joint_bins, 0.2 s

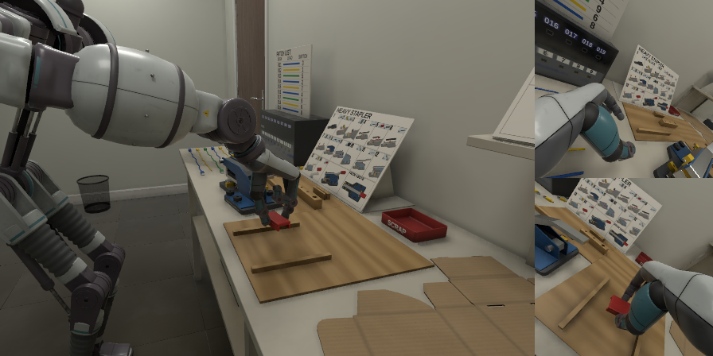R joints 89 82 -82 108 74 -37 11, 652 -457 81, 0 0 -100, 94 34 0, 16, tips 21 33 153, 23 83 154, 9 55 79. L joints 60 70 -69 119 -13 -10 149, 626 165 83, 15 -88 -44, -98 -17 0, 34, tips 21 -20 153, 21 -95 154, 9 -55 93. Torso joints 466. Camera 534 -1143 385, 14 95 -30, 99 -14 0

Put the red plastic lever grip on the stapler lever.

132 129 134 133 130 119 130 1 128 128 128 128 128 128 128 128 128 128 128 128 128 128 128 128 74 128 128 128 128 128 128 128 128 128 128
